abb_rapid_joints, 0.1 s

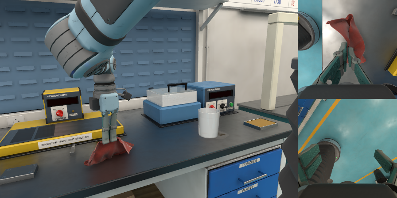R joints 68 21 46 9 -115 -16, 521 -387 281, 0 0 -100, 0 -100 0, 120. L joints 9 58 65 56 -84 124, 309 574 96, 2 3 -100, 57 82 3, 2. Torso joints 442. Camera -171 233 339, 90 37 -21, 37 -93 -4
T_ROB_R: MoveAbsJ [68.1,21.5,45.9,8.7,-115.1,-16.3], vmax, fine, tool0;
T_ROB_R: g_MoveTo 119.9;
T_ROB_L: MoveAbsJ [9.3,57.7,64.5,55.7,-83.9,124.3], vmax, fine, tool0;
T_ROB_L: g_MoveTo 2.0;
Set_torso [442.3];

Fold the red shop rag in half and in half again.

T_ROB_R: MoveAbsJ [68.2,21.4,45.7,8.6,-115.1,-16.4], vmax, fine, tool0;
T_ROB_R: g_MoveTo 120.0;
T_ROB_L: MoveAbsJ [9.4,57.7,64.5,55.7,-84.0,124.3], vmax, fine, tool0;
T_ROB_L: g_MoveTo 0.0;
